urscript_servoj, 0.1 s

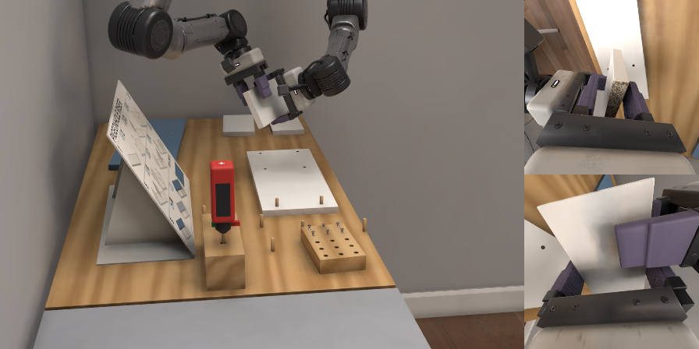R joints 1 11 -117 88 -66 -94 16, 42 43 971, 87 25 -43, 41 12 90, 93. L joints 1 36 -78 122 34 -85 4, 43 91 993, -41 -12 -90, 87 25 -43, 42. Torso joints 742. Base. Camera -1131 1452 1477, 61 -71 -36, -76 -65 -1
servoj([0.0239, 0.1856, -2.0351, 1.5316, -1.1568, -1.6455, 0.2759]) # right
rq_move(3) # right
servoj([0.0206, 0.6268, -1.3628, 2.1269, 0.5873, -1.4772, 0.0691]) # left
rq_move(142) # left
set_torso([0.742])
set_base([0.000, 0.000, 0.0000])

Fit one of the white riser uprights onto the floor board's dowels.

servoj([0.0236, 0.1863, -2.0357, 1.5310, -1.1582, -1.6457, 0.2773]) # right
rq_move(31) # right
servoj([0.0151, 0.6240, -1.3668, 2.1091, 0.5776, -1.4601, 0.0635]) # left
